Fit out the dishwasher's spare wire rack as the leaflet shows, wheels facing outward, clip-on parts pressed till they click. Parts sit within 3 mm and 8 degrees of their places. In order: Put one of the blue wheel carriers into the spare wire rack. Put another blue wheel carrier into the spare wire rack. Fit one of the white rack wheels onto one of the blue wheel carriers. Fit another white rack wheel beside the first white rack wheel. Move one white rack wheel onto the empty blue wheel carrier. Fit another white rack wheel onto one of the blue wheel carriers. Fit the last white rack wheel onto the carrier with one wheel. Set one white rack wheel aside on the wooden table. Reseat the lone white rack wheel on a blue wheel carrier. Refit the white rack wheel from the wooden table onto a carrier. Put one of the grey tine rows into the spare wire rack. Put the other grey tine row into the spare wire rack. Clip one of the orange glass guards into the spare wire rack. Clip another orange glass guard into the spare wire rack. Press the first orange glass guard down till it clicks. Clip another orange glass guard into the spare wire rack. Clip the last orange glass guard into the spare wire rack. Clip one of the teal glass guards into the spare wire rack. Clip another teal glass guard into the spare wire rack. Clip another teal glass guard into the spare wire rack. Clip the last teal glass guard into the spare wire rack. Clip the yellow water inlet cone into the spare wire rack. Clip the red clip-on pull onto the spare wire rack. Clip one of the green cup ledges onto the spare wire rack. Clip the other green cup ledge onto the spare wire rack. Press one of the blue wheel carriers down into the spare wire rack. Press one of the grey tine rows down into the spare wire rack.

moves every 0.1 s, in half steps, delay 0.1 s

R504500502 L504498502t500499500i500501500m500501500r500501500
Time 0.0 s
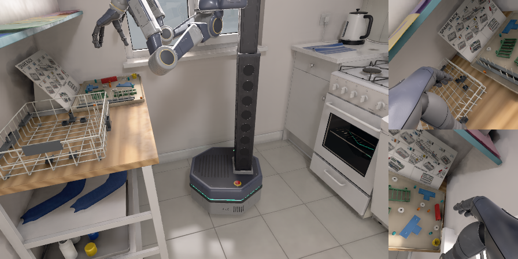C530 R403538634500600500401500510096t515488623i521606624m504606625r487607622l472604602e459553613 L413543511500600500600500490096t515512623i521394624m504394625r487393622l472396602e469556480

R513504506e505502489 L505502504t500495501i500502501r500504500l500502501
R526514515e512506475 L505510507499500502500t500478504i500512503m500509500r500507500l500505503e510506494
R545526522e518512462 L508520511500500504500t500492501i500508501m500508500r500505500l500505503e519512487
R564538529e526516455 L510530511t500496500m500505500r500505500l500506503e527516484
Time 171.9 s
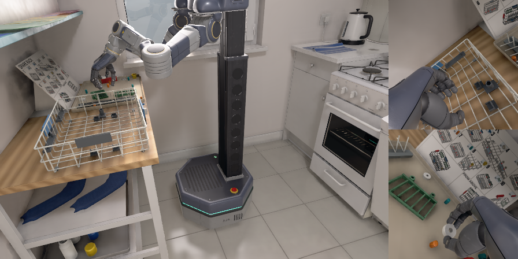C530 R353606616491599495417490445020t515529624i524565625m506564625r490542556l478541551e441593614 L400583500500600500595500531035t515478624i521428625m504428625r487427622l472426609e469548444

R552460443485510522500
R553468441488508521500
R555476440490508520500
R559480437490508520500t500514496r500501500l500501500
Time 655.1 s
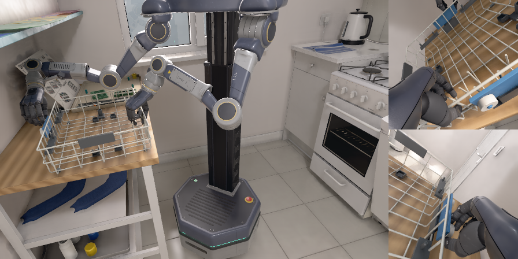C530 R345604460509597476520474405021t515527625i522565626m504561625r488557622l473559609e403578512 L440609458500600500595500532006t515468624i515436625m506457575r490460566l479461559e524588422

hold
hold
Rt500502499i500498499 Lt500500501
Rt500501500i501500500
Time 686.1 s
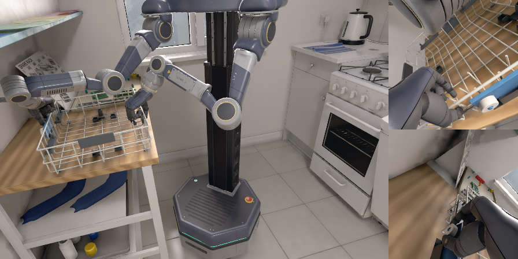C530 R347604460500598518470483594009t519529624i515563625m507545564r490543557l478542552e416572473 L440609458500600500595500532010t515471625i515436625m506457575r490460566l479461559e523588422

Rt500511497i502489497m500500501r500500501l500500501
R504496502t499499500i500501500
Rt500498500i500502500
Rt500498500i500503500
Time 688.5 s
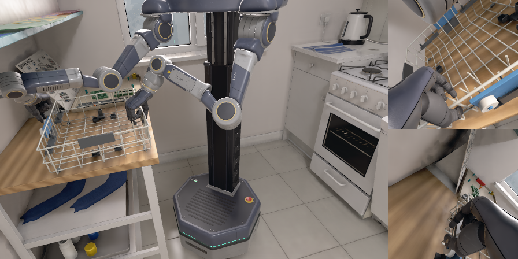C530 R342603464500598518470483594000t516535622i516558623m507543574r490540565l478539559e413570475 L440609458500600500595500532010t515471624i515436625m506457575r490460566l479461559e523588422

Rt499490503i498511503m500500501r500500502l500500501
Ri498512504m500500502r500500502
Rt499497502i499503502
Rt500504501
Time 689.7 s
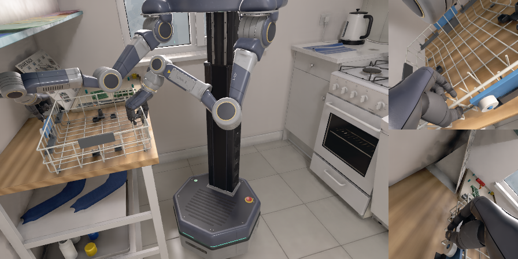C530 R342603464500598518470482594000t515541625i517554626m506543574r490540566l478539559e413570475 L440609458500600500595500532010t515471625i515436625m506457575r490460566l479461559e523588422

Rt501511496i501490496m500500498r500500498l501500499
Rt502519492i503482492m500500497r500500497l501500497
Rt502522490i504479490m500500497r500500497
Rt502521491i502479490m500500497r500500497l501500497
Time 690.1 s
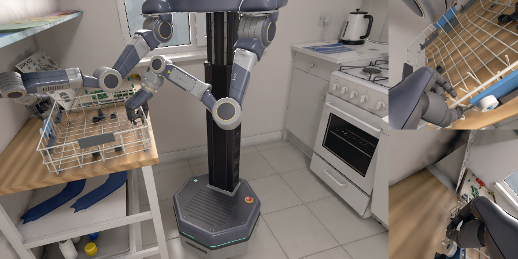C530 R342603464500598518470482594000t515544624i520552625m506543572r490540564l479539557e413570475 L440609458500600500595500532010t515471625i515436625m506457575r490460566l479461559e523588422

Rm500500497r500500497l501500497
R503498499m500500497r500500497
R505500489m500500497r500500497l500500498
R508500479m500500497r500501497l500500498
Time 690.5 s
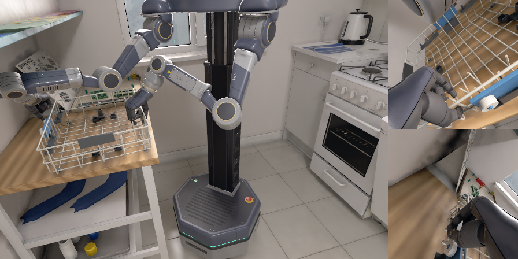C530 R342603464500598518470482594000t513544624i518552625m506544568r490540560l480539554e413569475 L440609458500600500595500532010t515471625i515436625m506457575r490460566l479461559e523588422

R510500485m500500497l500501498
R508498497m500500497 L501498498
R509498504m500501498r499501499l500501499
R508498506m500501498l500501499 L498498499
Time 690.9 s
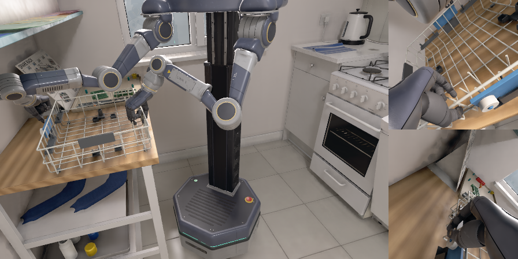C530 R343603461500598518470482594000t513544624i518552625m506544564r490541558l479540552e413568473 L440609457500600500595500532010t515471625i515436625m506457575r490460566l479461559e523588422

R509500504m500501499r500501499
R512500503r500501499l500501499 L499500497
R512500503r500501499 L499500497
R513500506r500501499 Lt501496499
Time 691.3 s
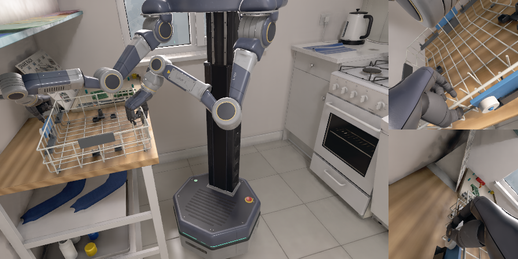C530 R344603462499598518470483594000t516544624i518552625m506545563r490542556l478541551e414570474 L440609457500600500595500532011t515473625i515436625m506457575r490460566l479461559e523588422

Rr500501499
Rt501521491 Lt501495499
Lt500495499
Lt500494499
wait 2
R510502503 L498498499t499494499
R514502502 L496498498
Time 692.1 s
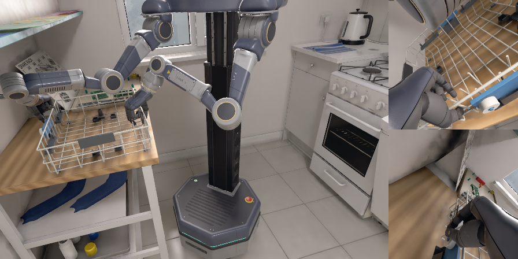C530 R344603462499598518470483594000t517544624i518552625m506545563r490543556l478541551e415571474 L440609457500600500595500532011t516472624i515436625m506457575r490460566l479461559e523588422

R516502503 L495498496
R516504503 L495498496t500493499
R517504506 L495498496
R517504506 L495498496t501491499
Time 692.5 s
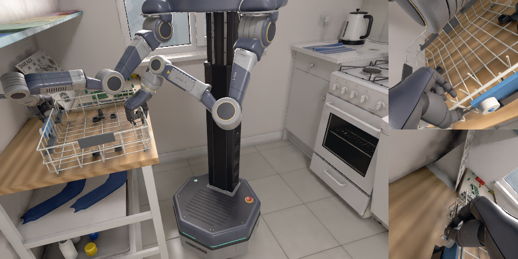C530 R345603462499598518470482594000t520544624i518553626m506545563r490543556l478541551e415572474 L439609457500600500595500532012t515473624i515436625m506457575r490460566l479461559e523588422

hold
Lt501490498
Lt501489498
Rt493515493 Lt501489498
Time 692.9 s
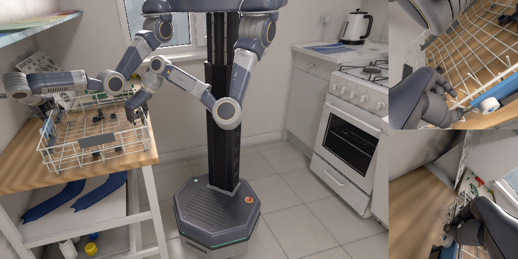C530 R346603463499598518470482594000t525549623i518550625m506545563r490543556l478541551e416573475 L439609457499600500595501532012t515473624i515436625m506457575r490460566l479461559e523588422

hold
Lt501489498
hold
R503502499 L497498496t501488498
R499502497 L499498497
R499500497
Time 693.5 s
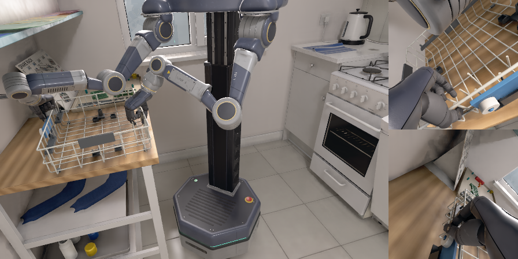C530 R346603463499598518470482594000t525550622i518550625m506545563r490543556l478541551e415572475 L440609457499600500595501532010t515471624i515436625m506457575r490460566l479461559e523588422

R502498496 L497498496
R503498495
R503496493
R503498493
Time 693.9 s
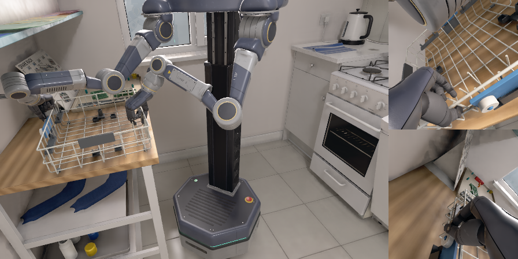C530 R346602463500598519470482594000t524550622i518551625m506545563r490543556l478541551e415571474 L440609457499600500595501532008t515469624i515436625m506457575r490460566l479461559e524588422

R506500492 Lt500492499
R505500489
R505500489
R505502489 Lt501492499
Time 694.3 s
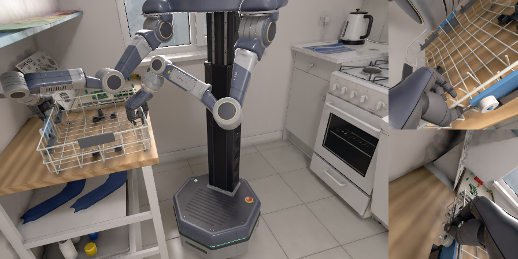C530 R346602462500598519470482594000t524551622i518552625m506545563r490543556l478541551e415571474 L440609458499600500595501532009t515470624i515436625m506457575r490460566l479461559e524588422

R507502490t494513494i503480491
R507504490t493507496i502485494r499500501
Rt492501499i501491497m500500502r500500502l500500501
Rt493499500i501492497m500499503r500499503l501499503
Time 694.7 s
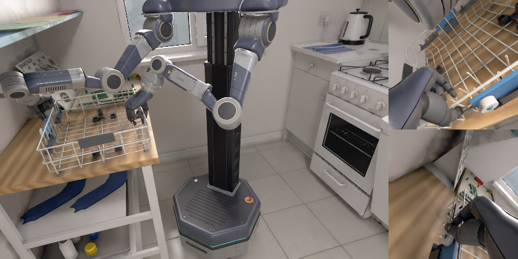C530 R346602461500598519471482594000t523551622i517553626m506545563r490543556l478541551e415570473 L440609458499600500595501532009t514470625i515436625m506457575r490460566l479461559e524588422

Rm500499504r500499503l501499503
R505504494m500499504r500499503l501499503 Lt501492498
hold
Rr500500502l500500502
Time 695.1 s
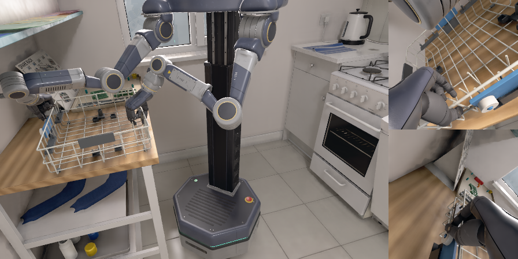C530 R346601461499598519470482594000t523551622i516555626m506544567r490541560l479540554e415570473 L440609458499600500595501532009t515470625i515436625m506457575r490460566l479461559e524588422

Rm500500501l500500501 Lt501493498
hold
hold
Lt501494499
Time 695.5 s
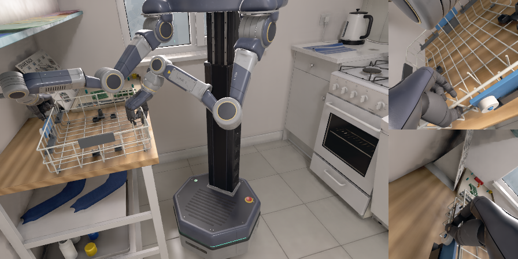C530 R346601461499598519470482594000t523551622i516555626m506543569r490541561l479540556e415570473 L440609457499600500595501532008t515469624i515436625m506457575r490460566l479461559e524588422

hold
R506506492 Lt501495499
R507506490
R508508488
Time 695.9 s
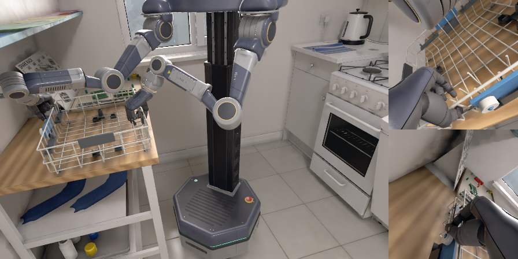C530 R346601461499598519471482594000t523551622i516555626m506543569r490541561l479540556e415570473 L440609457499600500595501532009t515470624i515436625m506457575r490460566l479461559e524588422

R510508489
R510510489 Lt500494500
R510512489t493498501
R510514489
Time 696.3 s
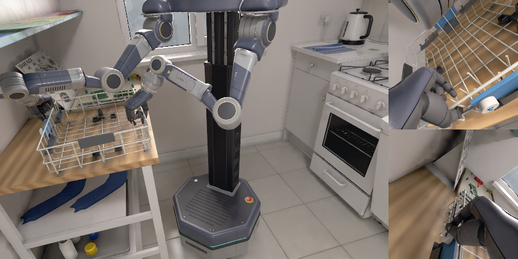C530 R346602460499598519471482594000t523552621i516557626m506543569r490541561l479540556e415570473 L440609457499600500595501532010t515471624i515436625m506457575r490460566l479461559e524588422

R510516489
R510518489
hold
hold
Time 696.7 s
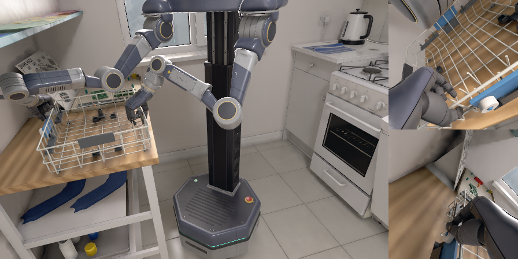C530 R346602460498598519471481594000t522554621i516559627m506543569r490541561l479540556e415569473 L440609458499600500595501532010t515471625i515436625m506457575r490460566l479461559e524588422

hold
Lt501493498
hold
Lt501493498
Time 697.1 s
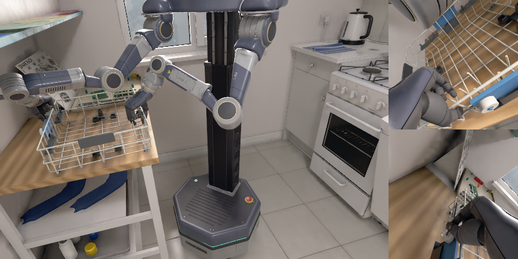C530 R346602460498598519471481594000t522555621i515559627m506543569r490541561l479540556e415569472 L440609458499600500595501532010t515471625i515436625m506457575r490460566l479461559e524588422

hold
hold
R508512497
R503506504
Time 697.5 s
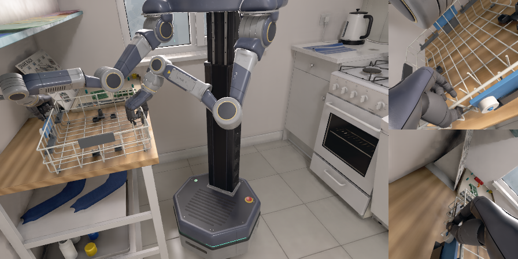C530 R346602460498598519471481594000t522555621i515559627m506544569r490541561l479540556e415569472 L440609457499600500595501532009t515470624i515436625m506457575r490460566l479461559e524588422

R500502509 L501498498
R498500513 L503496499
R494500508 L503498499t500495500e496494494
R489498499 L504498500
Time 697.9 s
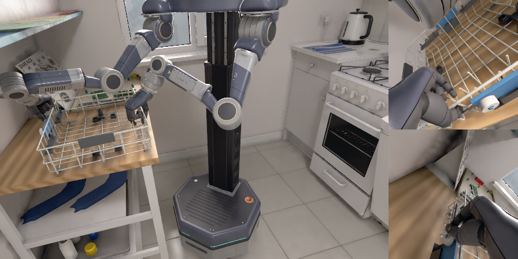C530 R345602461500598519470482594000t521551622i516555626m506543569r490541561l479540556e415570474 L440609457499600500595501532008t516469624i515436625m506457575r490460566l479461559e524588422

R487498494t495502499 Lt499497500
R488498497t496503498i502489496m500500499r500500499l500500499
R494498499t496504498i502488496m500500498r500500498 Lt499498499
Rt495505498i502487495l500500499 Lt499499499
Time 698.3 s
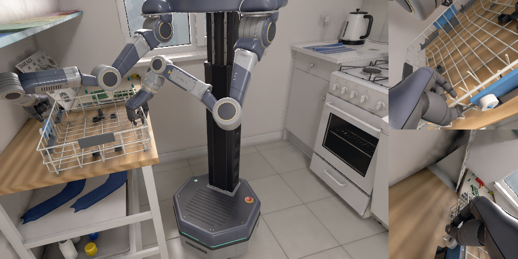C530 R342602461500598519470482594000t521550622i516554626m506543569r490541561l479540555e413567473 L441609457500600500595500532007t516468624i515436625m506457575r490460566l479461559e524588421

Rt496506498i503487495l500500499 Lt499499500
Rt496508497i503486494m500501499r500500499 Lt499500500
Rt496509496i503485494m500501499l500501499
Rt495510496i502483493m500501498r500501499
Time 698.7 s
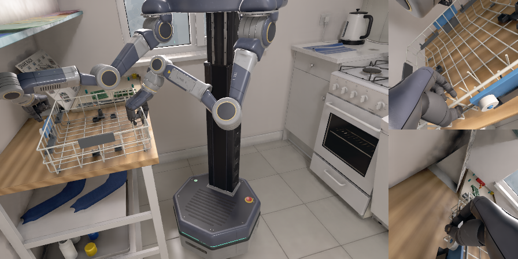C530 R342602461500598518470483594000t522550622i518553626m507544567r490541559l478540554e412566473 L440609457500600500595500532008t515469624i515436625m506457575r490460566l479461559e524588421

Rt494511495i501482492r500501499l500501499 Lt499500500
Rt494512494i500481491r500501498
Rt494513494i499480491m500500499l500500499
Rt495513494i500480491m500500499
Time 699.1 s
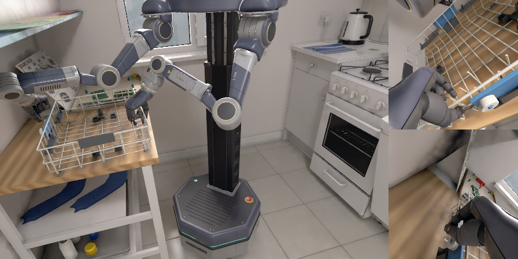C530 R342602461500598518470482594000t523550622i519553626m507545565r490543558l478541553e412566473 L440609457500600500595500532009t515470624i515436625m506457575r490460566l479461559e523588421

Rt494503498i501489495m500499501r500499501l501499501
Rt493486501i500507499m500499505r500498504l501499504
Rt493476502i499518500m500501507r500498507l501497505
Rt493475503i498519501m500498505l500499505
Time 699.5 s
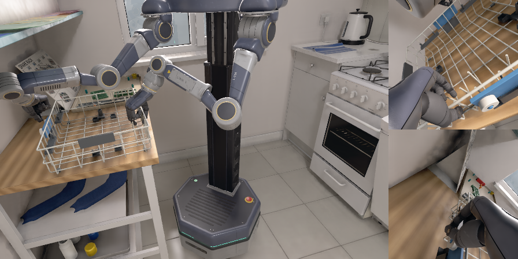C530 R342602461500598518470482594000t520544622i517555624m507544568r490541560l479540555e412566473 L440609457500600500595500532009t515470624i515436625m506457575r490460566l479461559e523588421

Rt497483501m500499504r500500504l500500504
Ri499505500m500499503r500500502l500500502
Rl500500501
Rr500500501 Lt500499500
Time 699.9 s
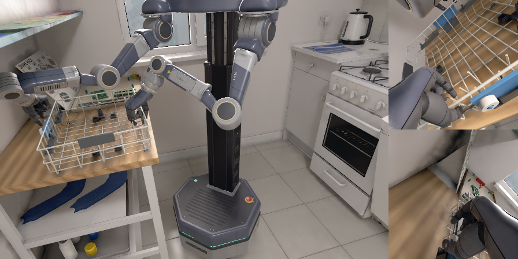C530 R342602461500598518470482594019t515523624i515571625m507543573r490540565l479539560e412566473 L440609457500600500595500532009t515470624i515436625m506457575r490460566l479461559e523588421

Lt501500500
hold
hold
Lt500499500
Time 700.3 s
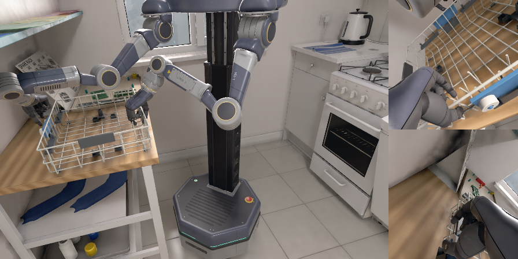C530 R342602461500598518470482594020t515522624i515571625m507543574r490540566l479539560e412566473 L440609457500600500595500532010t516471625i515436625m506457575r490460566l479461559e523588421

Lt499499500
hold
hold
hold
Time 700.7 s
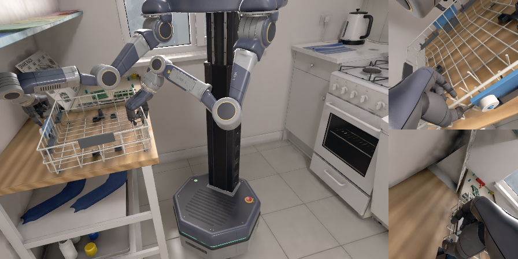C530 R342602461500598518470482594020t515522624i515571625m507543574r490540566l479539560e412566473 L440609457500600500595500532010t515471625i515436625m506457575r490460566l479461559e523588421

R505500509
R506504514
R511504514
R512498508
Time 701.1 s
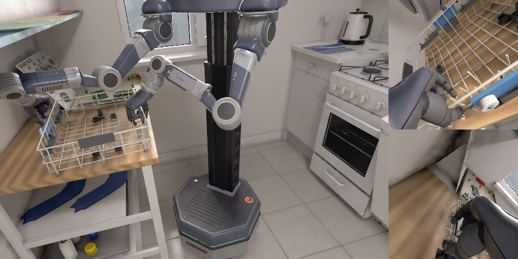C530 R342603462500598518470483594020t515522624i515571625m507543574r490540566l479539560e413568474 L440609457500600500595500532010t515471625i515436625m506457575r490460566l479461559e523588421

R512498503
R510498503 Lt500498499
R509498504
R511498505 L500498500
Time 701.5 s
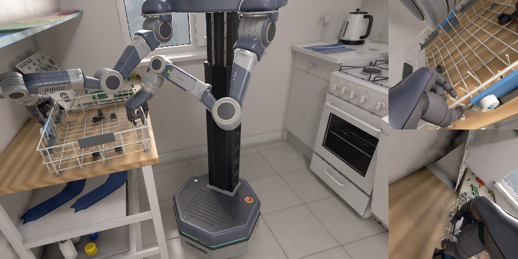C530 R344603463500598518470483594020t517522624i515571625m507543574r490540566l479539560e414571475 L440609457500600500595500532010t515471624i515436625m506457575r490460566l479461559e523588421

R511500505t496501500
R511500505 L499498502t499499500
Rt493501500
hold
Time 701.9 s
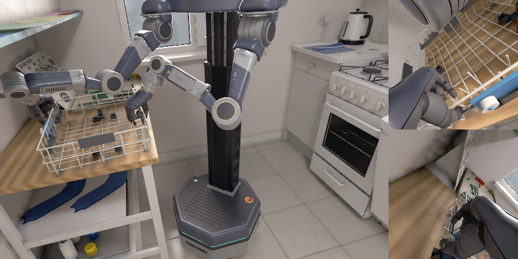C530 R345602464500598518470483594020t520522625i515571625m507543574r490540566l479539560e415572475 L440609457500600500595500532010t515471624i515436625m506457575r490460566l479461559e523588421

R507500503t490502500
hold
Rt488502499 Lt501497500
hold
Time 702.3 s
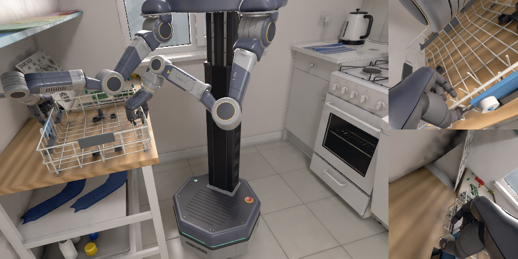C530 R345602463499598518470483594020t520522625i515571625m507543574r490540566l479539560e415572475 L440609457500600500595500532011t514472624i515436625m506457575r490460566l479461559e523588422

Rt487502498 Lt501496500
R509502500t486502498
R508504497t485502498 L500498500
R512502499
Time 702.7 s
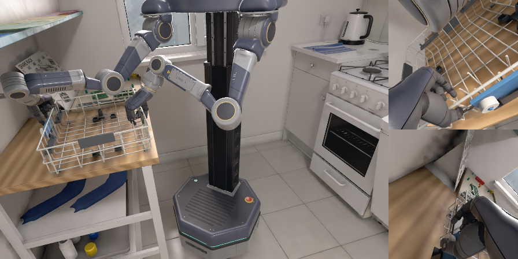C530 R344603463499598518471482594019t519523624i515571625m507543574r490540566l479539560e415572475 L440609457500600500595500532011t514472625i515436625m506457575r490460566l479461559e523588422

R514500502t485501499 L498498499t501495499
R518500504t484500499
R520500505t483499499 L498498499
R522500506t481499498 L498498499t502493499
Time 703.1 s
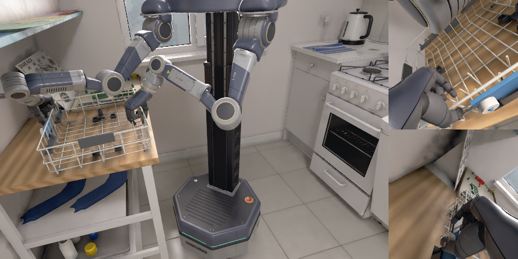C530 R345603463499598518471483594017t520524624i515571625m507543574r490540566l479539560e415572475 L440609457500600500595500532012t514473625i515436625m506457575r490460566l479461559e523588421

R522502506t479498498 L496498498
R520502505t477498498 Lt502492499
Rt475498498
Rt474498497 Lt502491498
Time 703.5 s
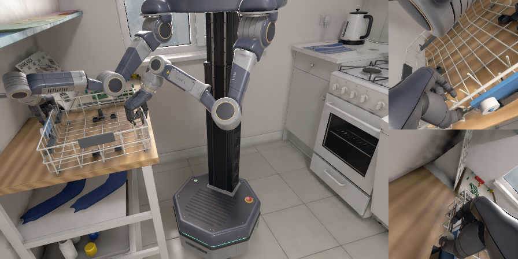C530 R346602463498598518471482594018t523524624i515571625m507543574r490540566l479539560e416574475 L439609457500600500595500532012t514473625i515436625m506457575r490460566l479461559e523588422

Rt472498497 Lt502490498
R518502504
Rt471497496 Lt502490499
Lt502490499
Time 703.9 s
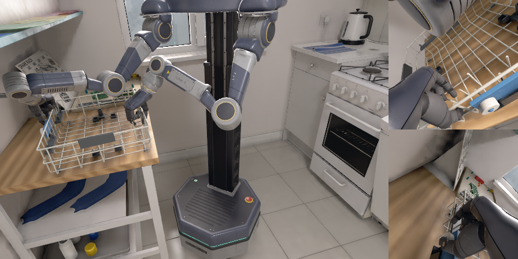C530 R346602463498598518472482594018t522524624i515571625m507543574r490540566l479539560e416574475 L439609457499600500595501532011t515473624i515436625m506457575r490460566l479461559e523588422

Rt470497496 Lt502489498
Rt471496496 Lt503488498
Lt503488498
R516500503 Lt503488498
R516498503t471496497 L499496497t502487498
R515496505t471496497
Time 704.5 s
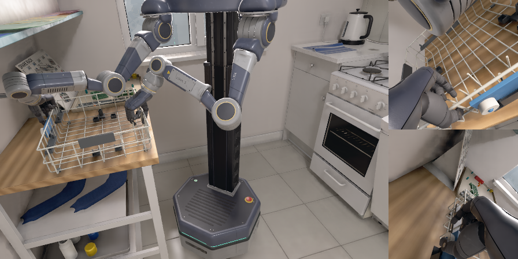C530 R345602463498598518472482594019t521523624i515571625m507543574r490540566l479539560e416573475 L440609457499600500595501532011t516472624i515436625m506457575r490460566l479461559e524588422

R515494505 Lt502487498
R514492507t472496496
R514492507t472497496
R512492508
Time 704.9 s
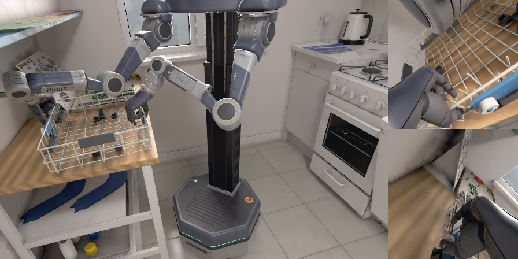C530 R345602464498598518472482594021t519521625i515571625m507543574r490540566l479539560e416573475 L440609457499600500595501532010t515471624i515436625m506457575r490460566l479461559e524588422

R512492508
R512492508t473499496 Lt502487497
R514494509t474500496 Lt502486497
R513494506t474501496
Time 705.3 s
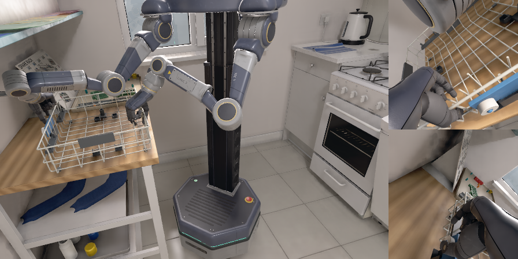C530 R345601465498598518472482594023t517519625i515571625m507543574r490540566l479539560e415574476 L440609457499600500595501531010t515471624i515436625m506457575r490460566l479461559e524588422

Rt475502496
hold
Rt476502495
hold
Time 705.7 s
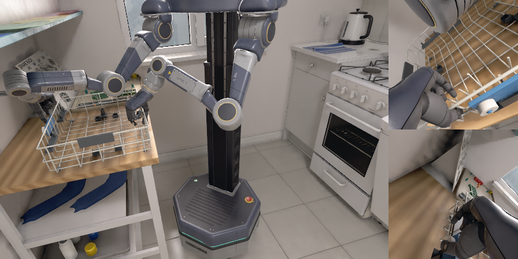C530 R345601466499598519472482594022t517520625i515571625m507543574r490540566l479539560e415574476 L440609457499600500595501531009t515470624i515436625m506457575r490460566l479461559e524588422

Rt477501496
hold
Rt478500496
R511496501
R505496498t478499497 L498494499
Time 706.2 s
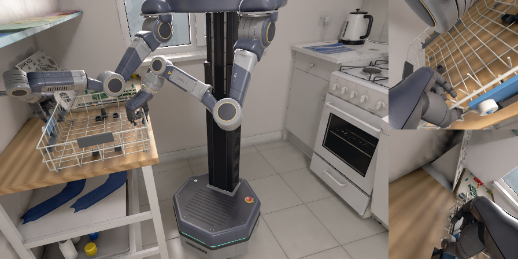C530 R345601466499598519471482594019t516523624i515571625m507543574r490540566l479539560e415574476 L440609457499600500595501532009t515470624i515436625m506457575r490460566l479461559e524588422

R502496496t479499497 L500494500t503488498
R500496496 L502496501
R499496497t483498498 L503494504
R499496497t486497498 Lt502492499
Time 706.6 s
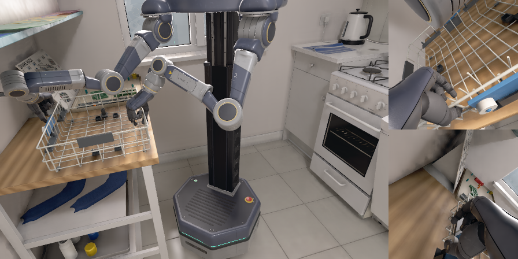C530 R343601465499598519471482594019t510523624i515571625m507543574r490540566l479539560e414572476 L441609457499600500595501532005t516466624i515436625m506457575r490460566l479461559e525589422

R497496496t488497499 L501496503t502494499
R496498498t491497499 Lt501496499
Rt494497499 Lt501497499
R502498501t497497500 Lt501499499
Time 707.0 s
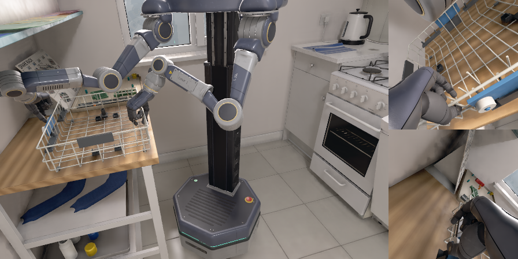C530 R342601465500598519470482594019t505523623i515571625m507543574r490540566l479539560e413570475 L441609458499600500595501532004t516465624i515436625m506457575r490460566l479461559e525589422

Rt499497500 Lt501499500
Rt502497501 Lt501500500
Rt504498501 Lt501500500
Rt506499501 Lt500501500
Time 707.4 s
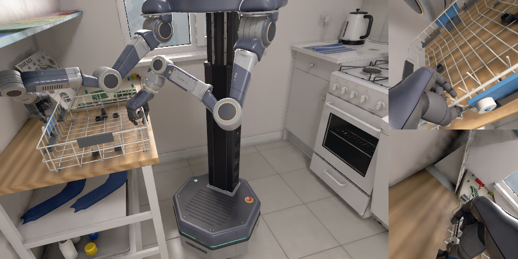C530 R342601465500598518470482594022t505520624i515571625m507543574r490540566l479539560e413569475 L441609458500600500595500532006t516467624i515436625m506457575r490460566l479461559e524589422

Rt508502500
Lt500501500
R504498500t504501500i500501500 Lt500501500
R508502497
